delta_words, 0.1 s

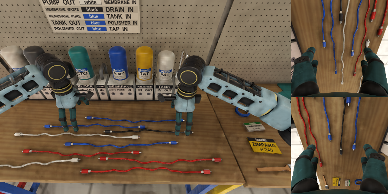R 135 439 321, 2 100 0, 1 0 100, 112, tips 19 -66 131, 19 66 131, -19 66 131, -19 -66 131. L -276 438 337, -3 100 0, -1 0 -100, 112, tips 19 66 131, 19 -66 131, -19 -66 131, -19 66 131. Base. Head 0 45. Camera 568, 0 71 71, 100 0 0

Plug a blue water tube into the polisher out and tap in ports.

R right 0t500500500i500500500m500500500 L right 0 tipaway 0t500500500r500500500 B539490498 E500499
